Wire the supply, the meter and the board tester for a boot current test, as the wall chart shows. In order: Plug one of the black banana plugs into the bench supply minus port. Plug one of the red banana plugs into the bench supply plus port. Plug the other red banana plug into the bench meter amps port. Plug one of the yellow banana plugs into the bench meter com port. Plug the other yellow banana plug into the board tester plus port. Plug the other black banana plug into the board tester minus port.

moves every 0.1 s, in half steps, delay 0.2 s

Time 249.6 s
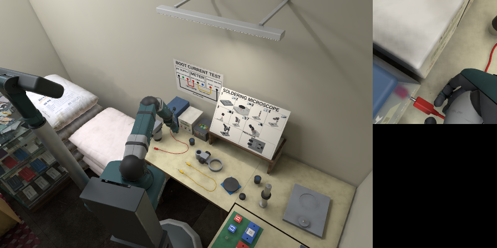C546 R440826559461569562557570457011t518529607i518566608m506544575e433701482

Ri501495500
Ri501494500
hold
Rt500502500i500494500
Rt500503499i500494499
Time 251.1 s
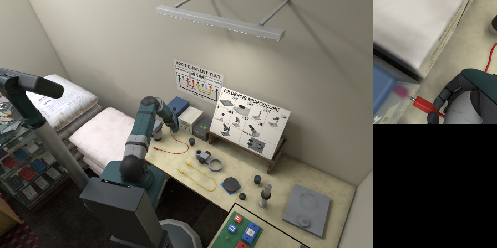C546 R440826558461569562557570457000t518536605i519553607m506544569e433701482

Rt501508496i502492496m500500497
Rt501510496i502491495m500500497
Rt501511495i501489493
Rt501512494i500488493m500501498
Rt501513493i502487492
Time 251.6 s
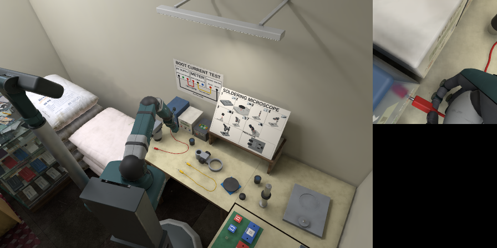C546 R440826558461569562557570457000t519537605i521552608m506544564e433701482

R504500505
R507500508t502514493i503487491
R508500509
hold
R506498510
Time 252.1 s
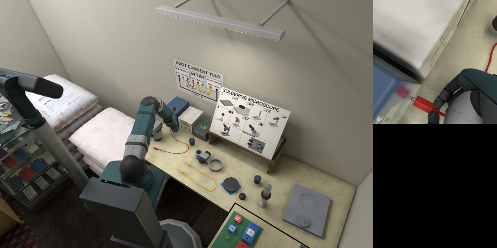C546 R440826559461569561557570457000t517538605i519551608m506545563e433701482

R508498512
hold
hold
hold
R508498512
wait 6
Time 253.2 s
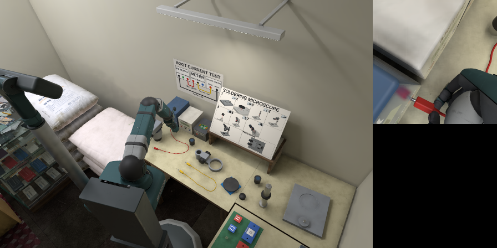C546 R440826559462569562557570457000t517538605i519551608m506545563e434702482

R506498510
hold
hold
R508498512
hold
hold
R506498513
R505498512
R503498513
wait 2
R505498514
R503498516
R502496514
R502496514
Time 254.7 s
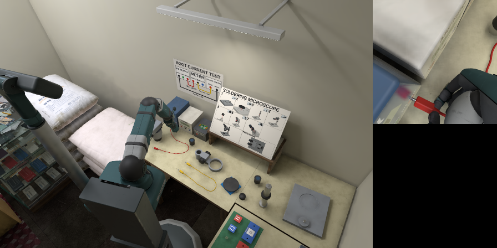C546 R440826559462569562557570457000t517538605i519551607m506545563e434702482

R503496516
hold
hold
hold
hold
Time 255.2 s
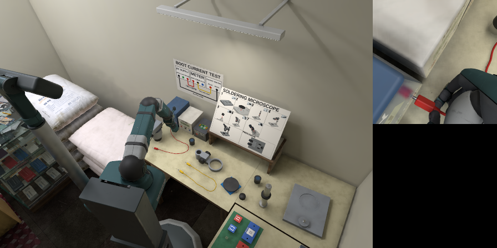C546 R440826559462569562557570457000t517540605i519551607m506545563e433702482

hold
hold
hold
R506498513
hold
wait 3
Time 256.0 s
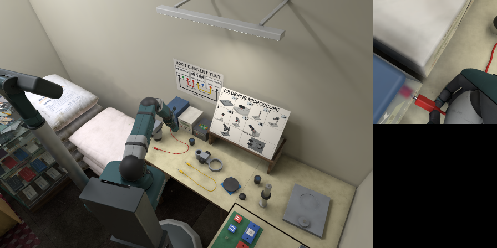C546 R440826560462569562557570457000t517540604i519551607m506545563e433702482

R505496514
hold
R503496513
R503494513
R503494516
hold
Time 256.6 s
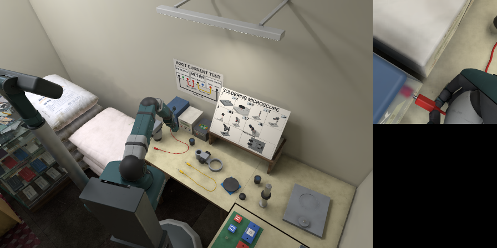C546 R440826560462569562557570457000t517540604i519551607m506545563e433702482

R501496510500498500500
R502494509
R504494510
R505496512t502512494i503487492
R506496513
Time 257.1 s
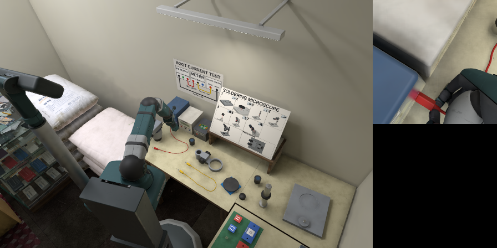C546 R440826561461569561557570457000t518541605i519550607m506545563e433703482

hold
Rt502512493i503487491
R508494512i503486490
hold
R506494513
hold
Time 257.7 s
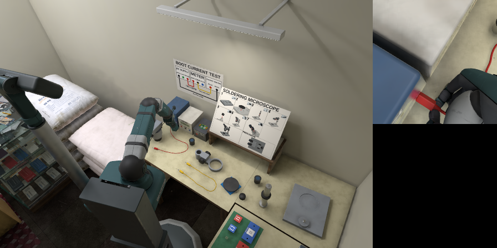C546 R439826561461569561557570457000t517541605i519550607m506545563e433703482

R508494515
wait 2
R505498503
R505494503
R507494502
R504494499t502513492
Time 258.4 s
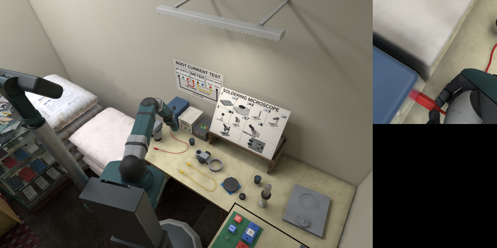C546 R440826561461569562557570457000t517541606i520549607m506545563e433703482

R504494499
hold
hold
R502500499
hold
hold
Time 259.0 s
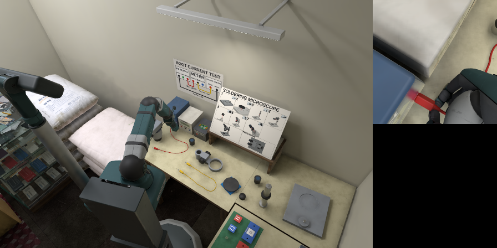C546 R440826560461569562557570457000t517541606i520549608m506545563e433702482

hold
R500500500
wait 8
Rt502508495i502493493m500500502
Rt500496499i499506498m500499507
Rt500488501i498516500m500499506
Rt500486502i498517501m500499508
Rt500488503i498513501m500500506
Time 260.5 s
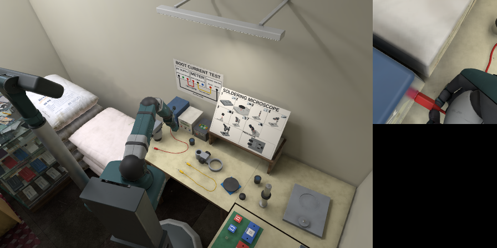C546 R439826561461569562557570458000t517542605i519550607m506544565e433702482

Rt500494500i499505500
Ri500501500
Rt500500499m500500501
Rm500500501
hold
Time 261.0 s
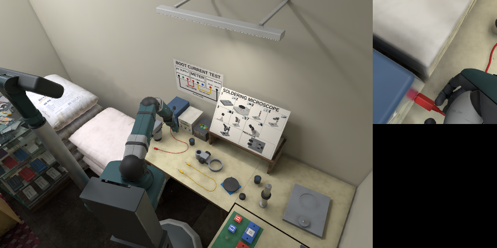C546 R440826560461569562557570458013t517527606i517567608m506543574e433702482

Rm500501501
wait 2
R505494496t500502499i500497499m500500499
R508486491t500500501i500499500m500499500
R510478484t500503499i500497499m500500499
R511474480502498499500t500500501i500500501m500500501
R513472470500496497500
R514470464500494497500
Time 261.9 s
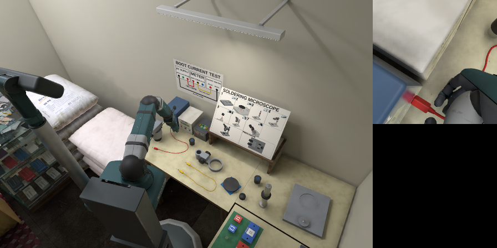C546 R441823559461569562557570457011t517528606i517566607m506543574e434699481

R514470461500492497500t500499500
R514470458500490497500
R514472456502488496500
R513472454503486495500
R510474454502482493500
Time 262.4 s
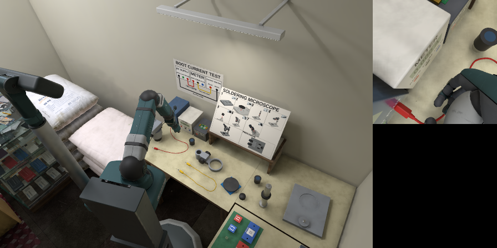C546 R444816549460569560561569462011t517528607i517566608m506543575e436687478

R509476455502480493500
R502480456503478492500
R494484457505474490500
R488490462504470489500
R482496470504470489500
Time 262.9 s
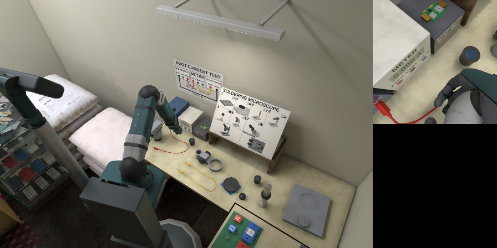C546 R446809537455570555571566474012t517528606i517566608m506543575e438676473

R482500476506472489500
R482500479506472489500
R483500480505472488500
R484502482505470488500
R483504483507472486500
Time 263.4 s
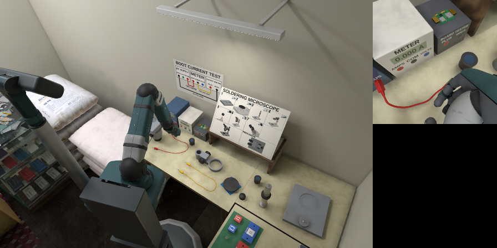C546 R442808529449573545581559498012t517528606i517566608m506543575e438672470

R483504483507472486500
R484504482507472486500
R484504482507474486500
R483506483507474486500
R481506485507474486500
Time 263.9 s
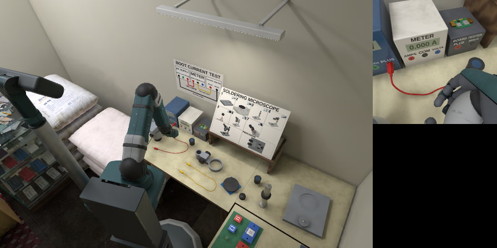C546 R438809524447577536585548523012t517528606i517566608m506543575e436672470

R480504486507472486500
R481506485508472485500
R481506485508474485500
R481508485505474485500
R481508485505474485500
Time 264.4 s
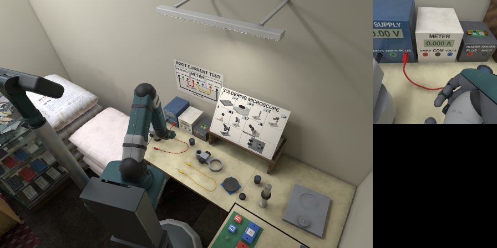C546 R434810519450582528582534546012t517528606i517566608m506543575e435673471

R478510484507474483500
R473514487508474485500
R471518491508474485500
R468522494505472485500
R465526496505472485500
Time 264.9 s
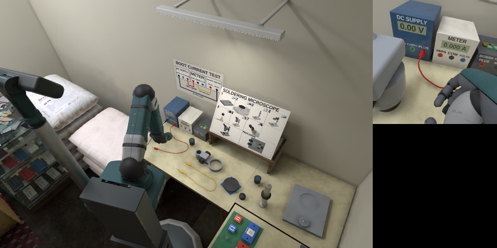C546 R429813515456587521572520567012t517528606i517566608m506543575e432676473

R462528499507474486500
R460530500508474488500
R465526499508476488500
R470524499506480489500
R477518498503486492500
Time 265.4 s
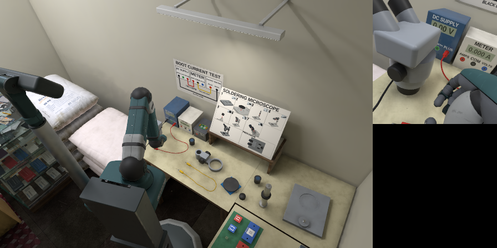C546 R420820514463592517555507583012t517528606i517566608m506543575e426683478

R483514499503490495500
R490506501503494497500
hold
hold
hold
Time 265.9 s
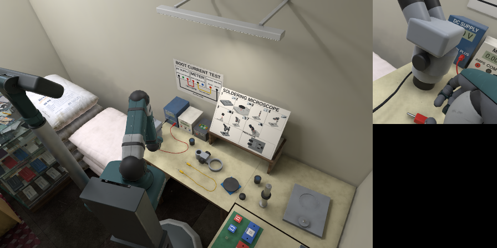C546 R415825514468593516545500590012t517528606i517566608m506543575e423689480

R500502500
R498506501499498498500
R498508501
R497510500497496497500
R497514500499496496500
R498516501499494496500
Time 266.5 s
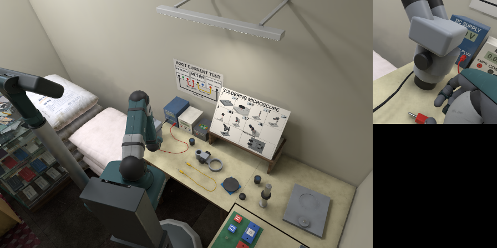C546 R415826514468594515543500590012t517528606i517566608m506543575e422689480

R497516503499494496500
R498516501497494497500
R498516501497496497500
R498512504497496497500
R498508501
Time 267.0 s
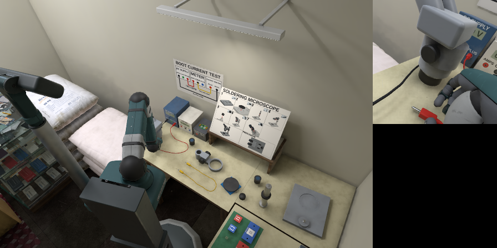C546 R414830514471595512539500592012t517528606i517566608m506543575e422693481

R500506500500498497500
hold
hold
R500500500500500500500
hold
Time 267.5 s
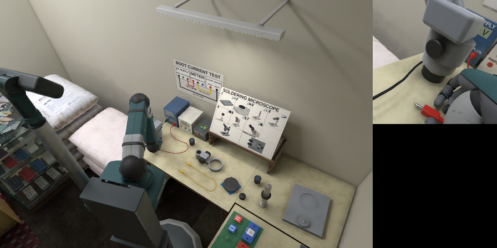C546 R414832514472596510537501593012t517528606i517566608m506543575e422695481

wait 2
R500502500
R500504500
R500504500
R502504499
hold
R500502500
R500502500
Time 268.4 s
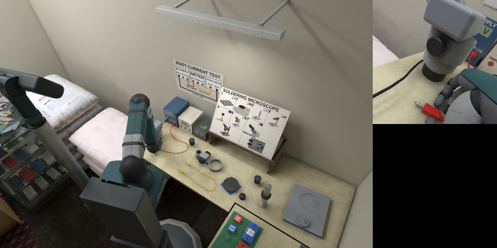C546 R414833514473596510537501593012t517528606i517566608m506543575e422695482

R500502500
R500502500
R500502500
R500502500
R500502500
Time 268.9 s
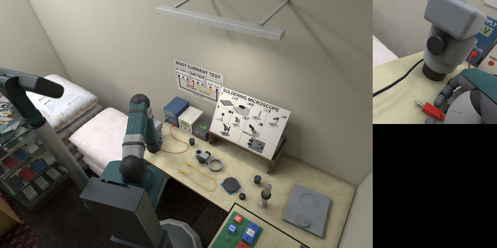C546 R414834514472596510537500593012t517528606i517566608m506543575e422696482

hold
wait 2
Rt500505500i500494500
hold
Ri501494500
Rt500502500i501494500
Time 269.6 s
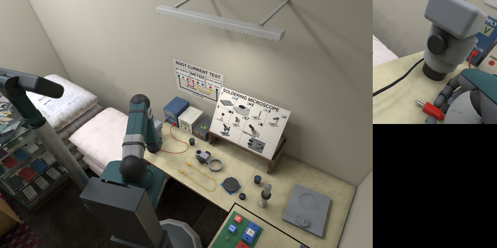C546 R414834514472596510537500593008t517530607i518563608m506543575e421696482

Ri501494500
Rt500502500i500494500
R499502498t500500499i500499498m500500499
Rt501502498i501498497m500500497
hold
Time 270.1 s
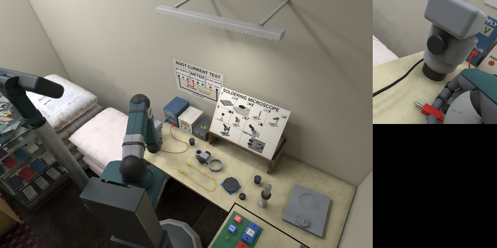C546 R414834514472596510537500593002t517532607i518556609m506543575e422696482

Rt501504499i501496499m500500497
Rt500503499m500500497
Rm500500497
R500502500i500496498m500500497
hold
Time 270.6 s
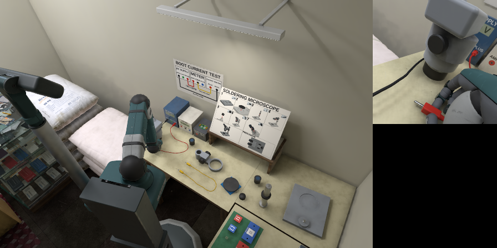C546 R414834514472596510537500593001t518534606i519556608m506544570e421697482

Rm500500497
hold
hold
Rm500501498
hold
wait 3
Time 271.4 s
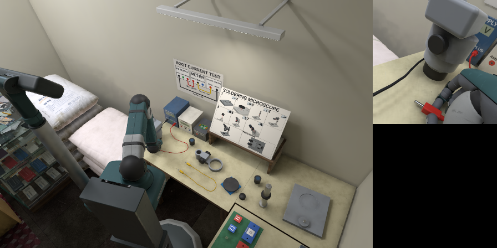C546 R414834514472596510536500593002t518534606i518556608m507545564e421697482

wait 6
R502494499t500505498i501493497
R503486500t500507496i502491495
R503482500t500508496m500500499
R500482500t500509496i502490495
R502482499
R502482499
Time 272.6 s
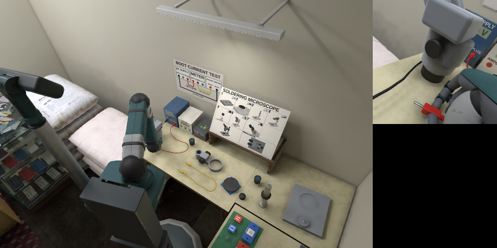C546 R415832514473596510537500593001t518534606i519556609m507545564e422694481

R502480499
R502482499
R500488500
R500496500
hold
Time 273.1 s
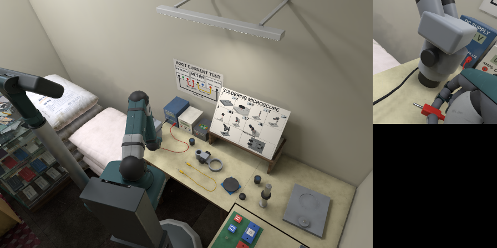C546 R415827514473596510537500593001t517534607i519556609m507545563e422690480

hold
R504496499500504503500t502514493i503485490
R509492498498508504500t503519489i504481486
R513488497495512507500t503519488i504480485
R517486495495516510500t503520488
R523482496496520511500
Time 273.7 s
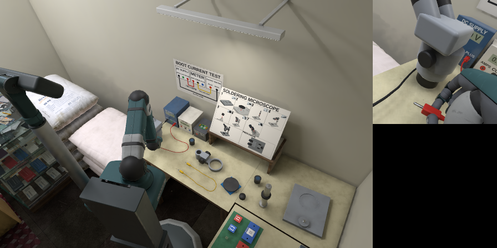C546 R415826514471595511539501592001t517534607i518556609m507545563e422688480

R526480493495522512500
R527480495493524514500
R527482495493526514500
R527484495493526514500
R527484498493526514500
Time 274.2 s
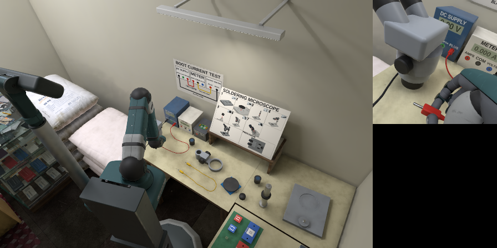C546 R421821512464592512555510583001t517534607i519556609m507545563e427683477

R524484500493526514500
R523486502493526514500
R520490504493526514500
R517490507493524514500
R515490508492524512500
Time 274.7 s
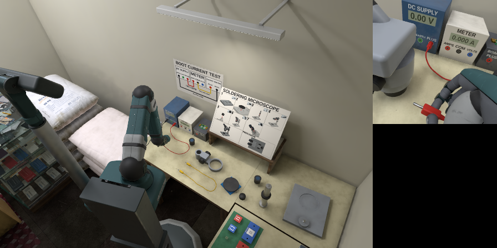C546 R427817512455588517570523567001t517534607i519556609m507545563e431678475

R516492510492524512500
R516492510492526512500
R515492511492526512500
R516492512492526512500
R516492512492526512500
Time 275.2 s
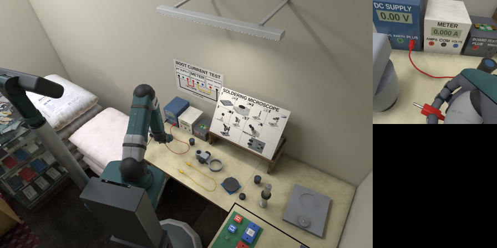C546 R430815514449584521579535550001t517534607i519556609m507545563e433675473

R516492512491526511500
R516494512491526511500
R516494512494526511500
R515494514494526511500
R515496514494526511500
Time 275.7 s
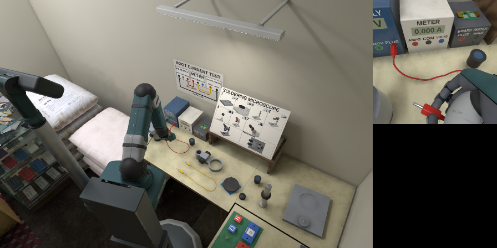C546 R434813518446579528584549525001t517534607i519556609m507545563e435673471

R516498515495528510500
R517500517498528510500
R516500518498528510500
R516500518499528508500
R516500518499528508500
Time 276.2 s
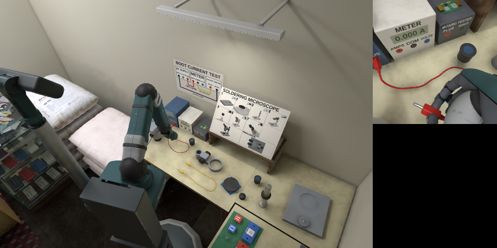C546 R438812522446575539582557502001t517534607i519556609m507545563e436673471

R516504518502528509500
R516508521502528509500
R517514525502528509500
R515516527502528509500
R514520531502528509500
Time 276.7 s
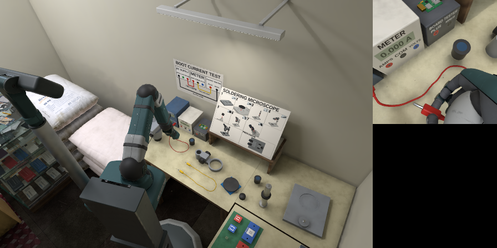C546 R442812528452570552575564482001t517534607i519556609m507545563e437675472

R513522534502528509500
R513526534502528509500
R513528536505528509500
R512526532504526507500
R508522525502520506500
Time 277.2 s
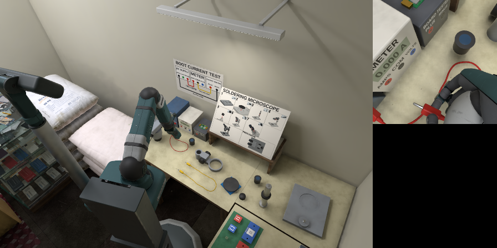C546 R445818537461566565562570466001t517534607i519556609m507545563e438683476

R506516516501514504500
R505510512503510503500
R502506506501506502500
hold
hold
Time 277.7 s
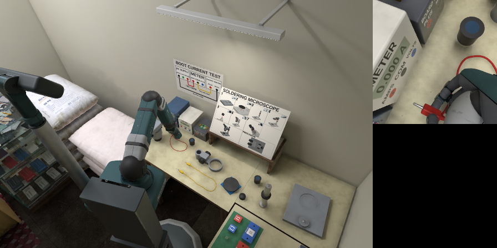C546 R448823543469562572552574458001t517534607i519556609m507545563e438690478

hold
hold
R503500503
R504502505497500500500
R505502509494500500500
R506500510493498501500
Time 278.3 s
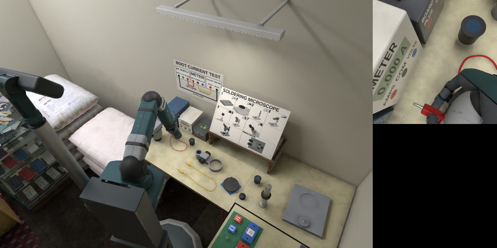C546 R448823544470562572551575457001t517534607i519556609m507545563e438690479

R508502512494498500500t504520488i504479484m500501499
R510504515494498500500
R510506515
R509504516497498500500
R509502513
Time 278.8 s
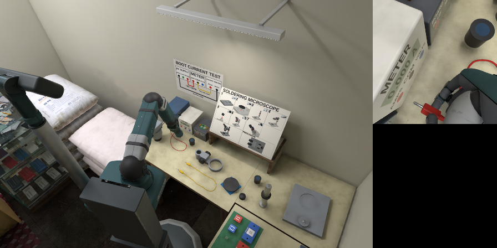C546 R450824546469566569552573454002t518534607i519556609m507545563e439693479

R509502511
R508502509
R505502506
R503500503
hold
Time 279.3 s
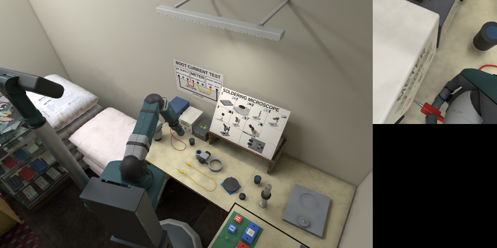C546 R452825550468567568552572454002t519534607i519556609m507546562e440695480

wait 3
R498498501
hold
R497498503
R495498504
hold
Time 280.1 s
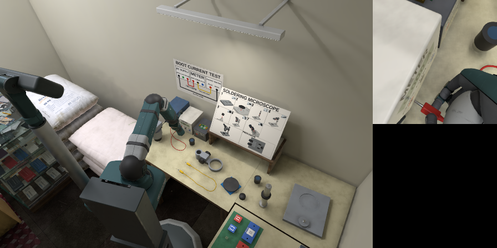C546 R452825550468566568552572454002t519534607i519556609m507546562e440696480

R498498501
hold
R501500502
R503500503
R504500505
hold
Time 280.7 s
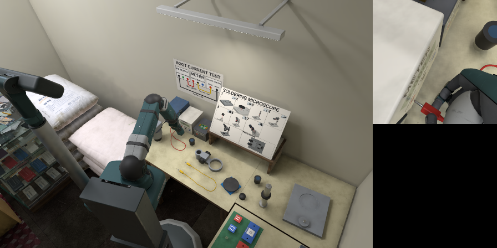C546 R452824551468566568552572454002t519534607i519556609m507546562e440696480

R503500503
R503498503
R503500503
R504500505
R504500505
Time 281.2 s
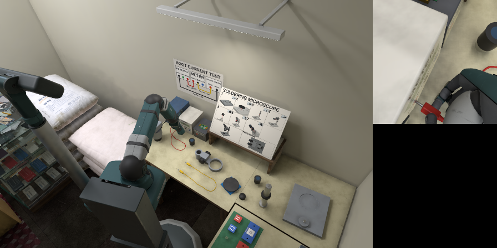C546 R452824552468566568552572454002t519534607i519556609m507546562e440696480

R504500505
R505500506
R505500506
hold
R500500500500500500500
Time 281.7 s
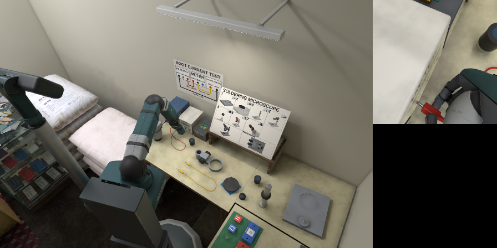C546 R453825553468567567552572454002t518534607i519556609m507546562e440697480

hold
hold
hold
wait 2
R501498502
R505498506
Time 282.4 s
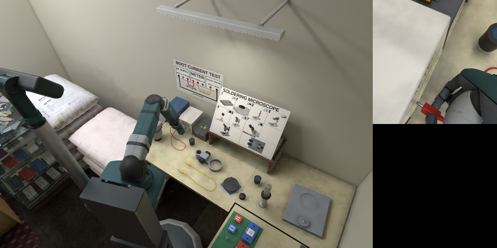C546 R453825552468567567552572454002t518534607i519556609m507546562e440697480

R505498509
R506498510
R508498512
hold
R506498510
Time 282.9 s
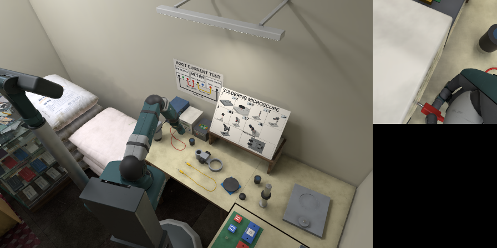C546 R453825553468567567552571453002t518534607i519556609m507546562e440697480

R506498510
R508498512
R506498513
R506496513
hold
